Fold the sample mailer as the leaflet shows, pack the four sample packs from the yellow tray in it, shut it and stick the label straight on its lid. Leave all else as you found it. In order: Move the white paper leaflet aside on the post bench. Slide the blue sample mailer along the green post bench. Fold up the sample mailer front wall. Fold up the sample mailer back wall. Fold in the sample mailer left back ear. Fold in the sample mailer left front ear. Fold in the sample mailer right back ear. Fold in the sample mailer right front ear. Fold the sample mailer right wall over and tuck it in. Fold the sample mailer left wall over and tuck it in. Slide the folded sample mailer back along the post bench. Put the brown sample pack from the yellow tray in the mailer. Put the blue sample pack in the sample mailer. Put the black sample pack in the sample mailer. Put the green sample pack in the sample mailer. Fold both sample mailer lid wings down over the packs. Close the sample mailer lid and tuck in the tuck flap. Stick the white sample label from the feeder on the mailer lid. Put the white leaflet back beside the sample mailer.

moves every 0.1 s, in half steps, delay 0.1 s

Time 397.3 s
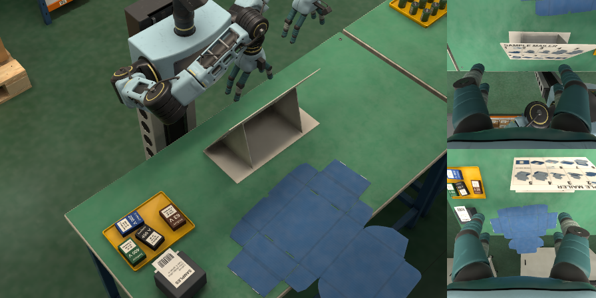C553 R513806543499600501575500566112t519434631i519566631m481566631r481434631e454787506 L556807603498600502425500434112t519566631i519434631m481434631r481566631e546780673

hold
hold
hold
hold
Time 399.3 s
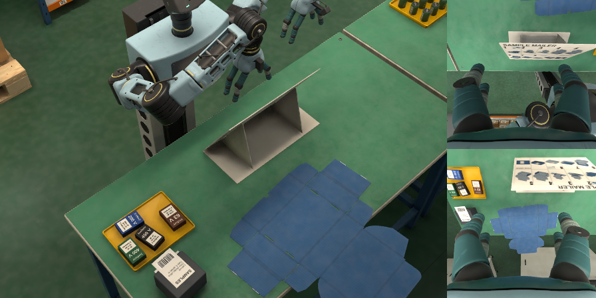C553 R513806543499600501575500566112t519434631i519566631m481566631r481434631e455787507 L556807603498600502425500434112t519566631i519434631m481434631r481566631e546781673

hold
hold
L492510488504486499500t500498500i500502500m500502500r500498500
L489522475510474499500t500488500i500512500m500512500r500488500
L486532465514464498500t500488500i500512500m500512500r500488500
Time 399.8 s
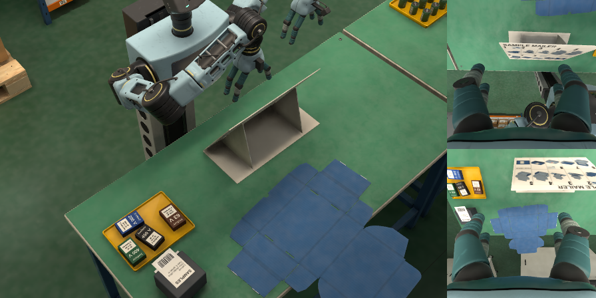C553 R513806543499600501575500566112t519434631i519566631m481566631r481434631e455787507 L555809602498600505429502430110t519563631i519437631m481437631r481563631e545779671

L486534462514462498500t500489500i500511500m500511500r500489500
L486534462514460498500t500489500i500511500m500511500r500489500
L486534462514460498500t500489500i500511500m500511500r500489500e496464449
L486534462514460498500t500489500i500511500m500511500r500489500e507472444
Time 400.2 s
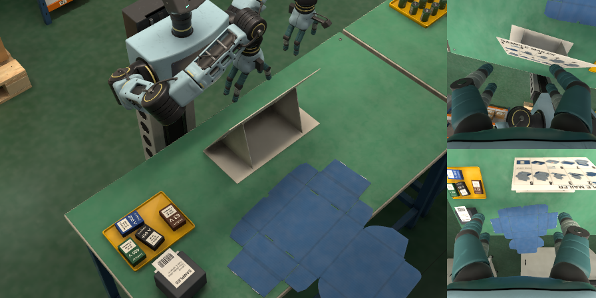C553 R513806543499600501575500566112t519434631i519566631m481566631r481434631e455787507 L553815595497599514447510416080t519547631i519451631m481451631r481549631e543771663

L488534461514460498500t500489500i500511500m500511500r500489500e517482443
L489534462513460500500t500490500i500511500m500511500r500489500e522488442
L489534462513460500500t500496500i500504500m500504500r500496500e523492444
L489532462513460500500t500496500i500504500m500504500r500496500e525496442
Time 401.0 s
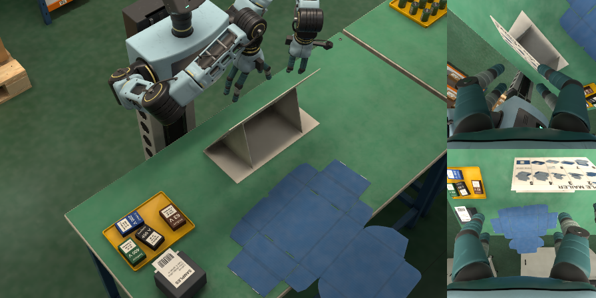C553 R513806543499600501575500566112t519434631i519566631m481566631r481434631e455787507 L550826582488595528491527404043t519529630i519470630m481470630r481530630e550768643

L488534461514460498500t500505501i500495501m500495501r500505501e526514441
L486534462514462498500e527516443
L486534462513460500500i500498500m500498500r500502500e526520444
L487534464513460500500e531528447
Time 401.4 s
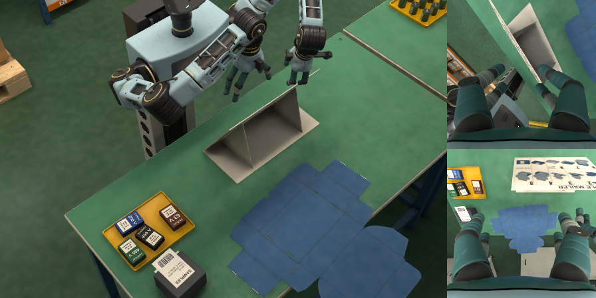C553 R513806543499600501575500566112t519434631i519566631m481566631r481434631e455787507 L549832575482593533513536407052t519534631i519466631m481466631r481534631e554770633

L489536465513460500500e534536450
L487540472514460498500e533538456
L486544480514460498500e530536467
L480554496514460498500e533540480
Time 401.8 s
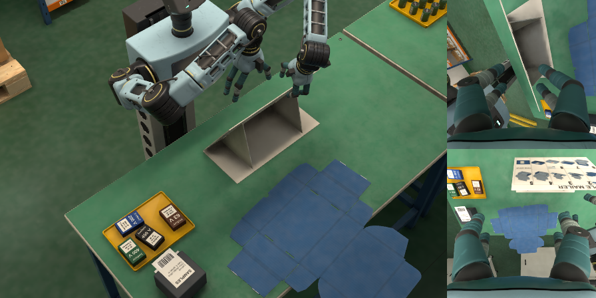C553 R513806543499600501575500566112t519434631i519566631m481566631r481434631e455787507 L547839570474590536535543417052t519534631i519466631m481466631r481534631e559776626

L477562507514460498500e539548493
L472572519514462498500e539550503
L470574526513462500500e536550509
L477554522508474501500
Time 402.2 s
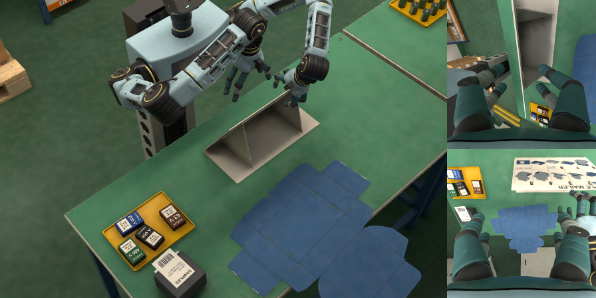C553 R513806543499600501575500566112t519434631i519566631m481566631r481434631e455787507 L543851572467587537553549431052t519534631i519466631m481466631r481534631e566784625

hold
hold
hold
hold
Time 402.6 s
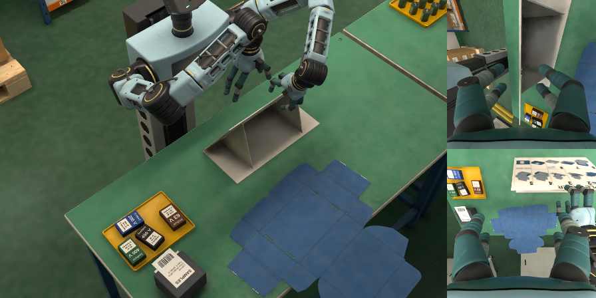C553 R513806543499600501575500566112t519434631i519566631m481566631r481434631e455787507 L541854574464586536557551435052t519534631i519466631m481466631r481534631e567786626

hold
hold
hold
L496498501
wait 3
L492514509
L485528516
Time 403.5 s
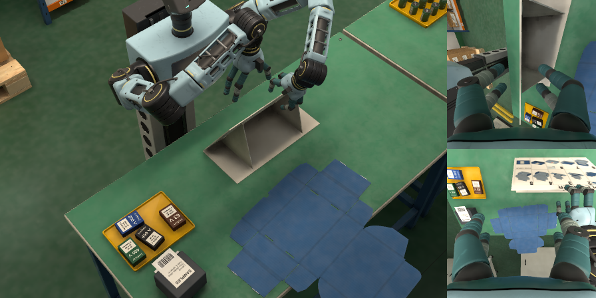C553 R513806543499600501575500566112t519434631i519566631m481566631r481434631e455787507 L541854573464586536556551435052t519534631i519466631m481466631r481534631e567786627

L481540521
L480544522
L480544522
L478544524e510516502
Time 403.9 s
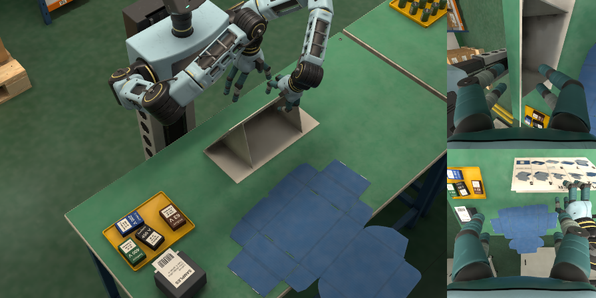C553 R513806543499600501575500566112t519434631i519566631m481566631r481434631e455787507 L538861577464586536556551435052t519534631i519466631m481466631r481534631e568788628

L477544522
L478542521
L485530516
hold
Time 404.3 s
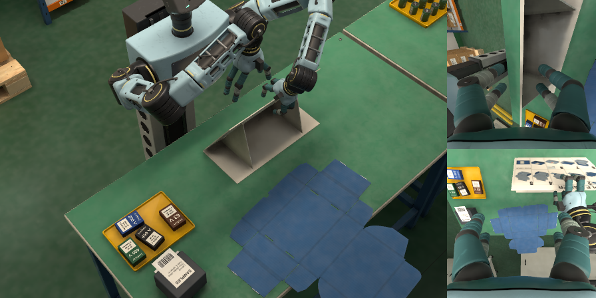C553 R513806543499600501575500566112t519434631i519566631m481566631r481434631e455787507 L535869580464586536556551435052t519534631i519466631m481466631r481534631e570790628

hold
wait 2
Lt500495500i500505500m500505500r500495500
hold
Lt500495500i500505500m500505500r500495500
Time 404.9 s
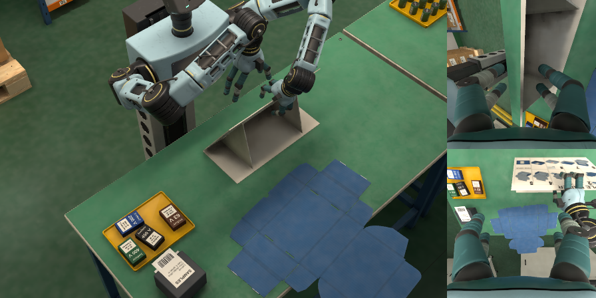C553 R513806543499600501575500566112t519434631i519566631m481566631r481434631e455787507 L535870581464586536556551435048t519532631i519467631m481467631r481533631e570790628

Lt500495500i500505500m500505500r500495500
Lt500495500i500506500m500506500r500494500
Lt500495500
Lt500495500i500506500m500506500r500494500
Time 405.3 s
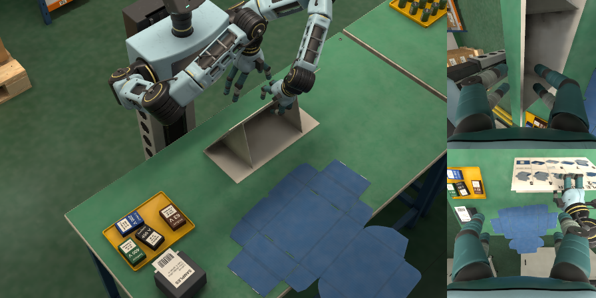C553 R513806543499600501575500566112t519434631i519566631m481566631r481434631e455787507 L535870581464586536556551435036t519526631i519473631m481473631r481527631e570790628

Lt500495500i500506500m500506500r500494500
Lt500495500i500506500m500506500r500494500
Lt500495500i500506500m500506500r500494500
Lt500495500i500506500m500506500r500494500
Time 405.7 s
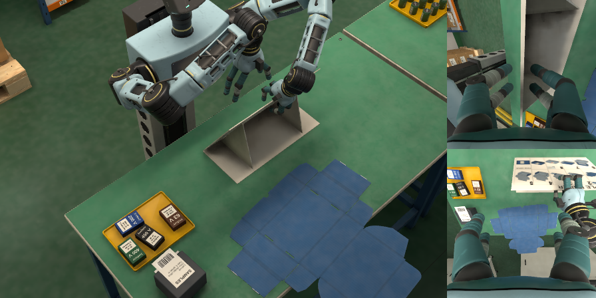C553 R513806543499600501575500566112t519434631i519566631m481566631r481434631e455787507 L535870581464586536556551435024t519520631i519480631m481480631r481520631e570790628

Lt500495500i500506500m500506500r500494500
Lt500495500i500506500m500506500r500494500
Lt500495500i500506500m500506500r500494500
Lt500495500i500506500m500506500r500494500
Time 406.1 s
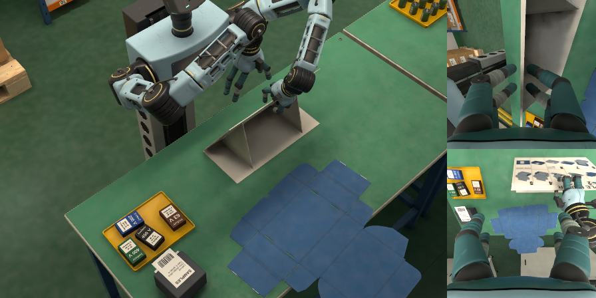C553 R513806543499600501575500566112t519434631i519566631m481566631r481434631e455787507 L535870581464586536556551435012t519514631i519486631m481486631r481514631e570790628

Lt500495500i500506500m500506500r500494500
Lt500495500i500506500m500506500r500494500
Lt500495500i500506500m500506500r500494500
Lt500499500i500502499m500502499r500497499
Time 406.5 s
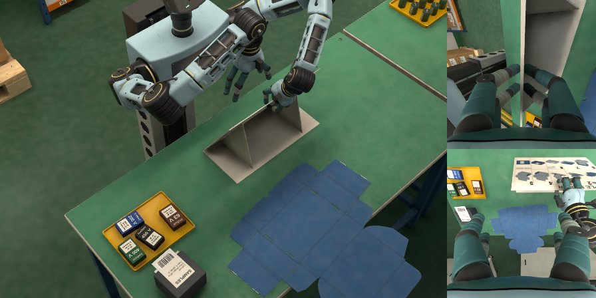C553 R513806543499600501575500566112t519434631i519566631m481566631r481434631e455787507 L535870581464586536556551435001t519509631i519492632m481492632r481509632e570790628

Lt500490495i500517491m500517491r500483491
Lt500481488i500530479m500530479r500470479
Lt500475483i500537471m500537471r500463470
L497498500
Lt500477485r500464472
hold
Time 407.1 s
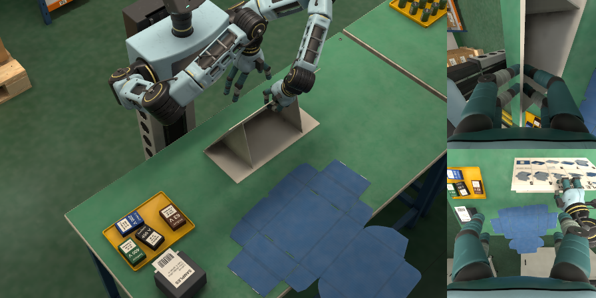C553 R513806543499600501575500566112t519434631i519566631m481566631r481434631e455787507 L535870581464586536556551435000t519506630i519494631m481494631r481506631e570790628

hold
L497496500
L497490500
L497486500
L497484500
L497482500
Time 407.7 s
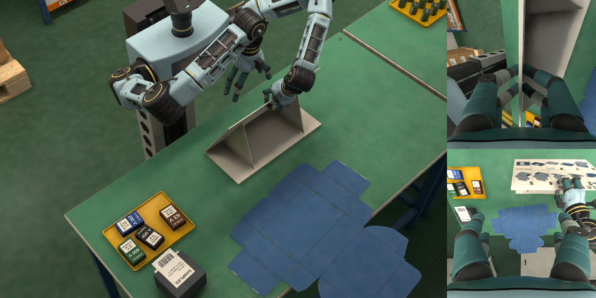C553 R513806543499600501575500566112t519434631i519566631m481566631r481434631e455787507 L535868581464586536556551435000t519506630i519494631m481494631r481506631e569790629

L498480501
L498480501
L498482501
L498484501
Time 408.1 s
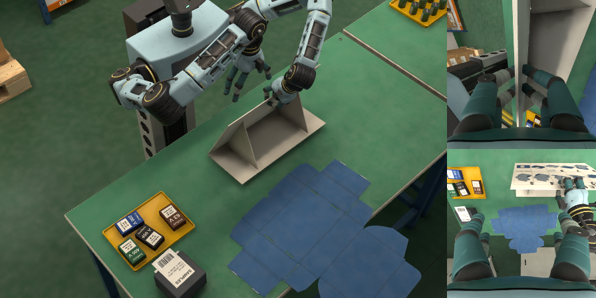C553 R513806543499600501575500566112t519434631i519566631m481566631r481434631e455787507 L535865581464586536556551435000t519506630i519494631m481494631r481506631e569789630

L498482501
L497484500
L497490500
hold
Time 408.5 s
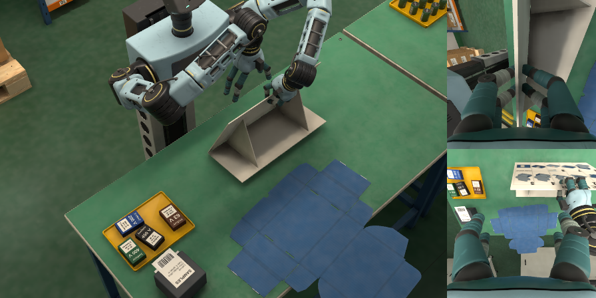C553 R513806543499600501575500566112t519434631i519566631m481566631r481434631e455787507 L535863581464586536556551435000t519506630i519494631m481494631r481506631e568788630

hold
Lt500478486
hold
hold
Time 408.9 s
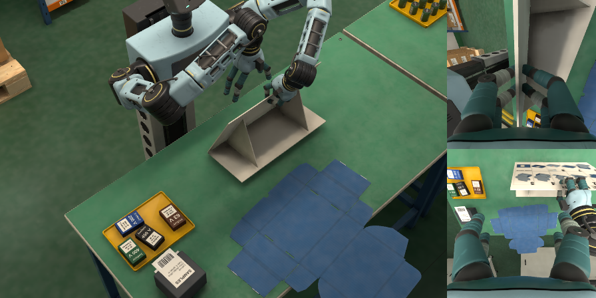C553 R513806543499600501575500566112t519434631i519566631m481566631r481434631e455787507 L535863581464586536556551435000t519506630i519494631m481494631r481506631e569788630

L516486515
L536476530e506512544
L553470541
L559472544
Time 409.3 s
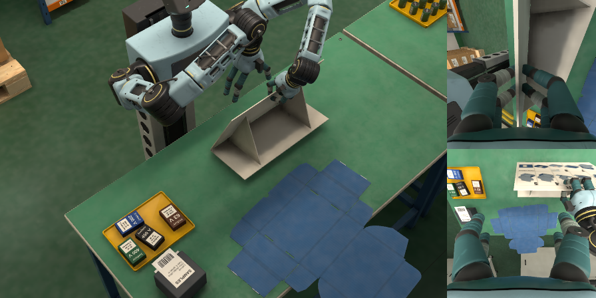C553 R513806543499600501575500566112t519434631i519566631m481566631r481434631e455787507 L540861585464586536557551435000t519506630i519494631m481494631r481506631e569789637

L560478546502504499500
L559482544503510500500
L561486540503516497500
L563488541502520499500
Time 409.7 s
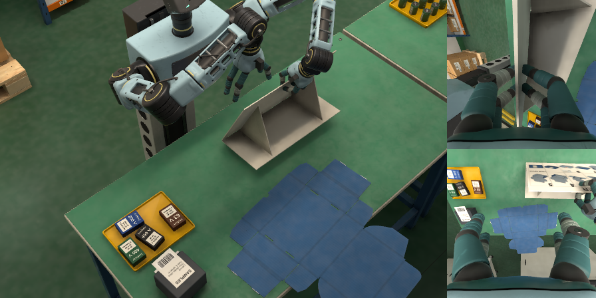C553 R513806543499600501575500566112t519434631i519566631m481566631r481434631e455787506 L551858592465586537554551433000t519506630i519494631m481494631r481506631e569792646

L565492539502522499500
L568496540502522499500e505522525
L568498540502522499500
L565498539502522499500t500479487m500536471e496504517
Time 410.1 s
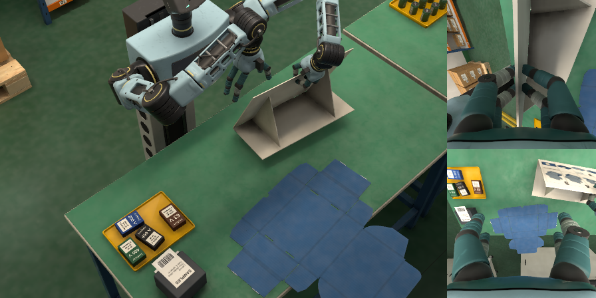C553 R513806543499600501575500566112t519434631i519566631m481566631r481434631e455787506 L563857599470586541545550426000t519506630i519494631m481494631r481506631e570796651

L565496539502524499500e488484510
L565496539502524499500e484472506
L565496539502524499500e483468501
L565498539502522499500e482466500
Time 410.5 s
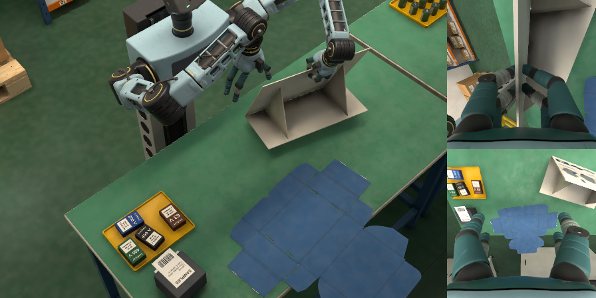C553 R513806543499600501575500566112t519434631i519566631m481566631r481434631e455787506 L574857606475586544535551421000t519506630i519494631m481494631r481506631e568793654

L563500541502522499500e482464497
L561498540503524497500
L559496539503526497500e490484503
L555494537502528499500e491488505
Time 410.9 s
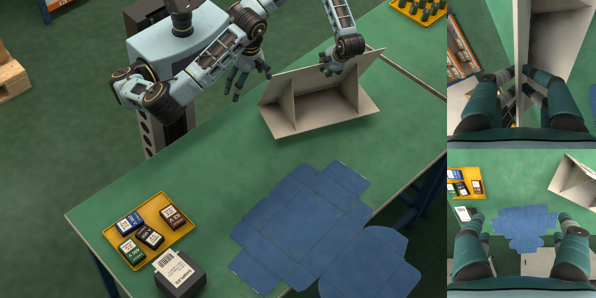C553 R513806543499600501575500566112t519434631i519566631m481566631r481434631e455787506 L585858613482586548524551418000t519506630i519494631m481494631r481506631e565789655

L552492537500530497500e488484505
L551492535500530497500
L548494535500530497500
L548496535502530499500
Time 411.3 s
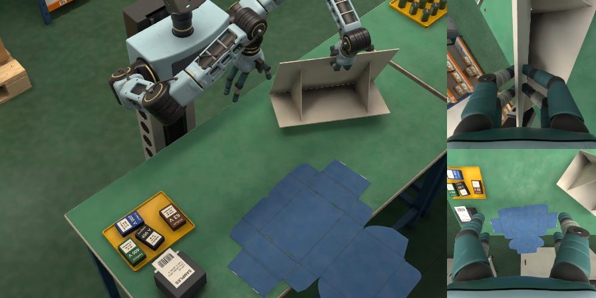C553 R513806543499600501575500566112t519434631i519566631m481566631r481434631e455787506 L595857619490586550510550414000t519506630i519494631m481494631r481506631e564788657

L545496535502532499500
L545496535502532499500
L544496533502532499500
L544496533502530499500
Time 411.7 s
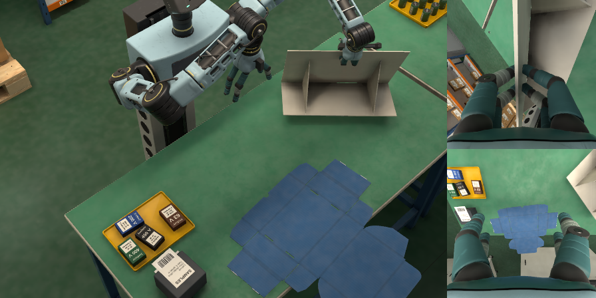C553 R513806543499600501575500566112t519434631i519566631m481566631r481434631e455787506 L603857625499586551495550414000t519506630i519494631m481494631r481506631e563790661

L546496532502530499500
L546494532502530499500
L546496532502530499500
L546494532502532499500
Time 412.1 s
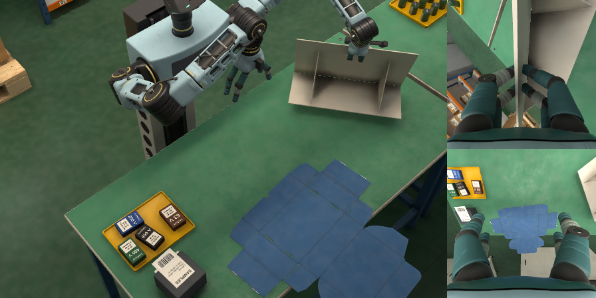C553 R513806543499600501575500566112t519434631i519566631m481566631r481434631e455787506 L612857630508586550480550416000t519506630i519494631m481494631r481506631e562792664

L545494535502532499500
L545494538500530497500
L545494538500530497500t500479488i500536471m500537470
L546496539500530497500
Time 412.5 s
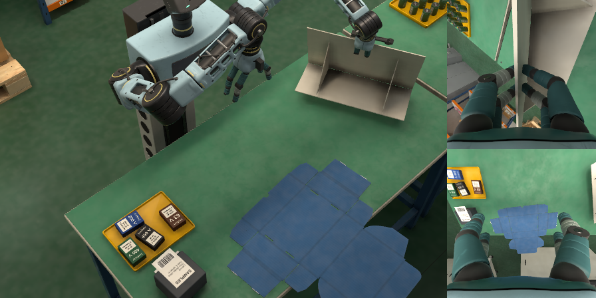C553 R513806543499600501575500566112t519434631i519566631m481566631r481434631e455787506 L620857636516586548466550421000t519506630i519494631m481494631r481506631e561794668

L548498541502532499500
L549500542502530499500
L549500545502530499500
L549498548502530499500
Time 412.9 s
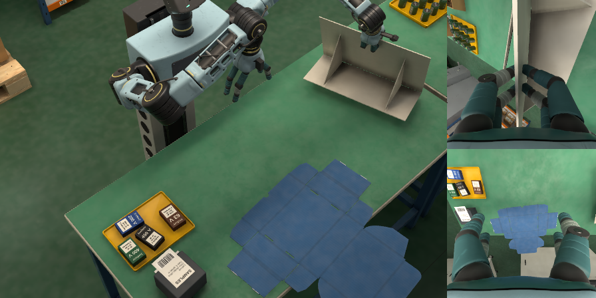C553 R513806543499600501575500566112t519434631i519566631m481566631r481434631e455787506 L629858643524586544452550428000t519506630i519494631m481494631r481506631e559795671

L548498551500530497500
L548498551500530497500
L550500552500530497500
L547500549502530499500
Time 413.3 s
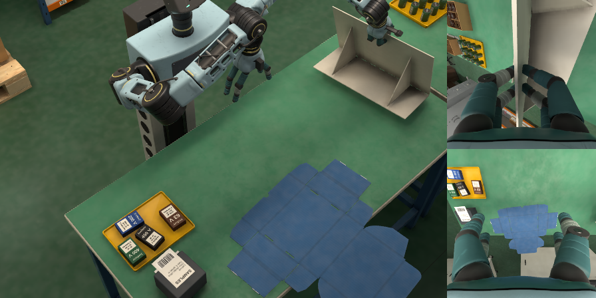C553 R513806543499600501575500566112t519434631i519566631m481566631r481434631e455787506 L638859651532587539440550437000t519506630i519494631m481494631r481506631e557796674

L533498535503522497500
L517496520
hold
hold
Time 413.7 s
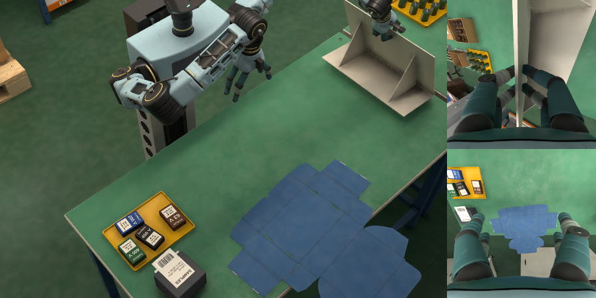C553 R513806543499600501575500566112t519434631i519566631m481566631r481434631e455787506 L643859656536586536435551444000t519506630i519494631m481494631r481506631e557797675

hold
Lt500480489
hold
hold
L494496500499500498500
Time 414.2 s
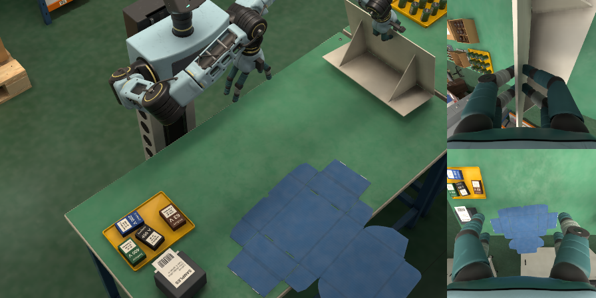C553 R513806543499600501575500566112t519434631i519566631m481566631r481434631e455787506 L643859656536586536435551444000t519506630i519494631m481494631r481506631e557797675

hold
L496500498
L497506500
L499510498
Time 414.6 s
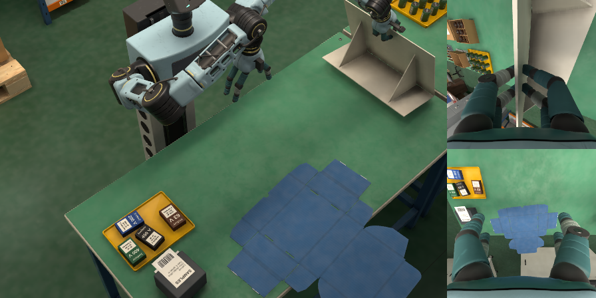C553 R513806543499600501575500566112t519434631i519566631m481566631r481434631e455787506 L643860656536586536435551443000t519506630i519494631m481494631r481506631e557797675

L496512498
L496512498
L496510498
L496510498
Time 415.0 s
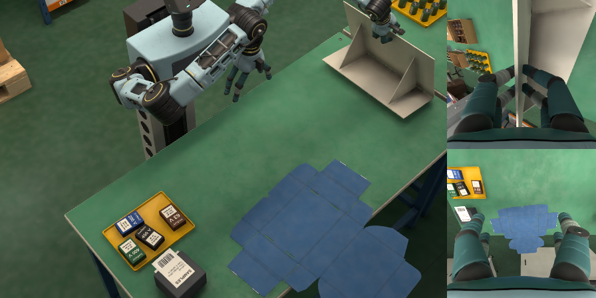C553 R513806543499600501575500566112t519434631i519566631m481566631r481434631e455787506 L643863656536586536435551443000t519506630i519494631m481494631r481506631e557798675

L494510500
L494510500
L492508499
L490508495
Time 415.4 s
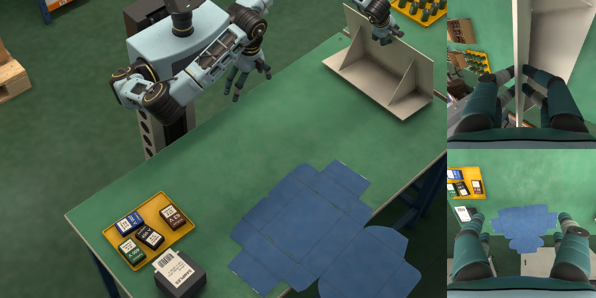C553 R513806543499600501575500566112t519434631i519566631m481566631r481434631e455787506 L643865655536586536435551443000t519506630i519494631m481494631r481506631e558798675

L489506493
L487506490
L487504490
L485502492
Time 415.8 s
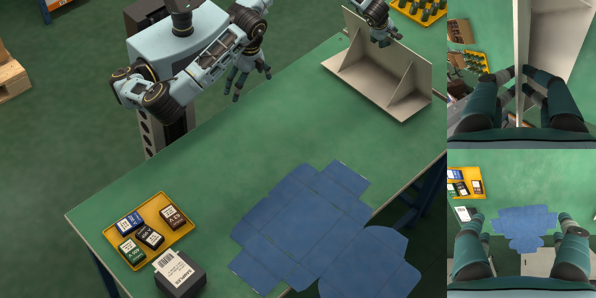C553 R513806543499600501575500566112t519434631i519566631m481566631r481434631e455787506 L641867654536586536435551443000t519506630i519494631m481494631r481506631e558798675

L486502493
L485502492
L487502490
L487502490
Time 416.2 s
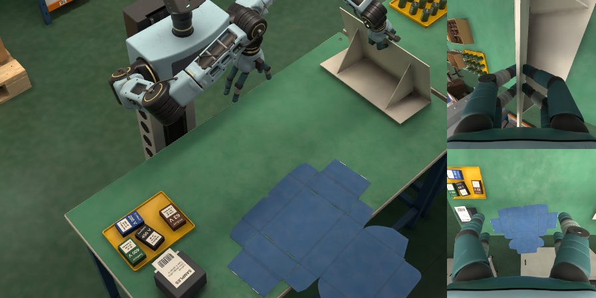C553 R513806543499600501575500566112t519434631i519566631m481566631r481434631e455787506 L640868653536586536435551443000t519506630i519494631m481494631r481506631e557798675

L487502490
L487502490
L487502490
L487502490
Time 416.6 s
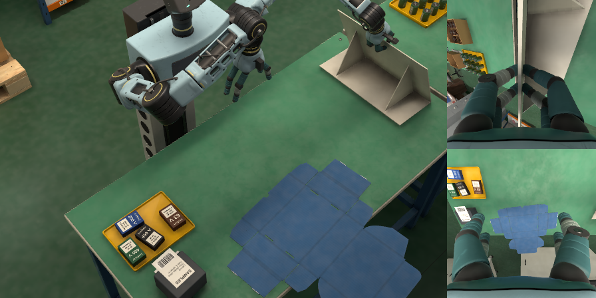C553 R513806543499600501575500566112t519434631i519566631m481566631r481434631e455787506 L638869651536586536435551443000t519507630i519494631m481494631r481506631e557797675

L487502490
L487502490
L488502492
hold
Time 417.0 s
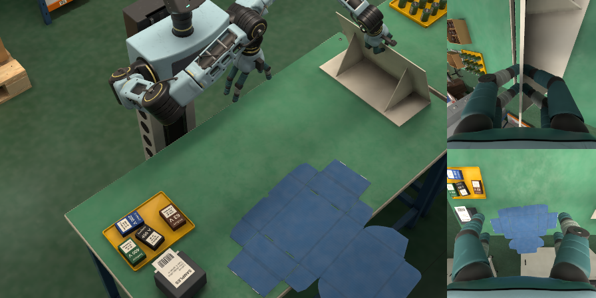C553 R513806543499600501575500566112t519434631i519566631m481566631r481434631e455787506 L636869649537586536435551443000t519507630i519494631m481494631r481506631e557797675

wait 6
L494496500
hold
hold
hold
Lt500483491i500531477m500533475r500468477
Lt500493497i500515492m500515492r500485492
Lt500501500i500499500m500499500r500501500
Lt500503500i500497500m500497500r500503500
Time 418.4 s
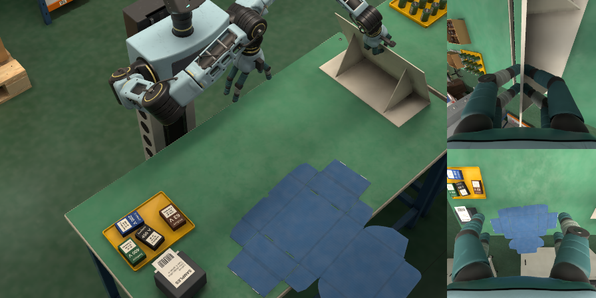C553 R513806543499600501575500566112t519434631i519566631m481566631r481434631e455787506 L636870649536586536435551443000t519508630i519494631m481494631r481507631e557797675

Lt500504500i500495500m500495500r500504500
Lt500514500i500484500m500485500r500515500
Lt500529500i500474500m500474500r500529499
Lt500524500m500478500r500526499
